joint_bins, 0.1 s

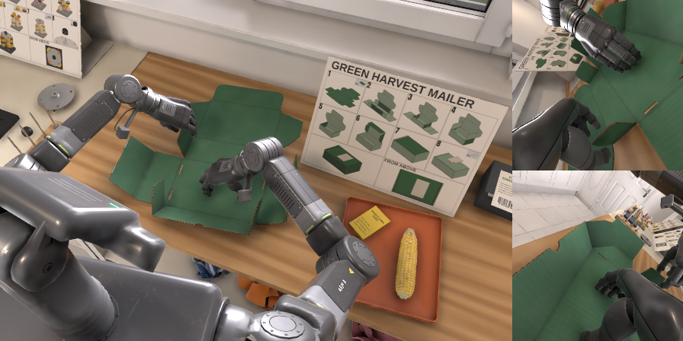R joints 49 21 -54 85 72 -70 -43, 463 -3 777, 1 1 -100, 3 100 1, 70, tips 14 4 125, 21 89 125, 4 89 126, -12 90 122, -27 92 108. L joints 61 28 -51 65 84 -66 -77, 613 147 829, 33 -1 -94, 2 100 0, 20, tips 15 -22 125, 15 -72 125, 6 -43 74, -10 -40 66, -22 -39 60. Torso joints 268. Base. Camera -73 -234 1728, 55 14 -83, 21 -98 -3

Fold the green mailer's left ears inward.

128 128 128 128 128 128 128 190 128 128 128 128 128 128 128 128 128 128 128 128 128 128 128 128 128 128 129 128 129 128 53 128 128 128 128 128 128 128 128 128 128 128 128 128 128 128 128 128 128 128
